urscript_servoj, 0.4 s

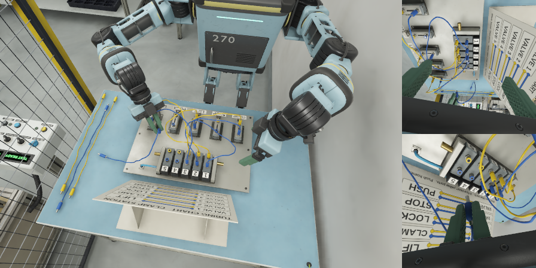R joints 77 55 -53 107 78 -75 -1, 534 -241 216, 35 38 -86, -72 69 1, 11. L joints 116 10 -81 40 109 -96 -70, 619 75 344, -9 -37 -93, 97 -25 1, 110. Torso joints 475. Base. Camera 943 -26 911, -51 -7 -86, -15 99 1
servoj([1.3524, 0.9543, -0.9327, 1.8667, 1.3628, -1.3028, -0.0196]) # right
rq_move(229) # right
servoj([2.0307, 0.1709, -1.4189, 0.7032, 1.9072, -1.6742, -1.2247]) # left
rq_move(1) # left
set_torso([0.475])
set_base([0.000, 0.000, 0.0000])

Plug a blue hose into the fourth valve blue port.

servoj([1.2671, 0.7618, -0.9229, 1.6025, 1.3683, -1.0553, -0.3125]) # right
rq_move(254) # right
servoj([2.0306, 0.1713, -1.4186, 0.7046, 1.9076, -1.6740, -1.2237]) # left
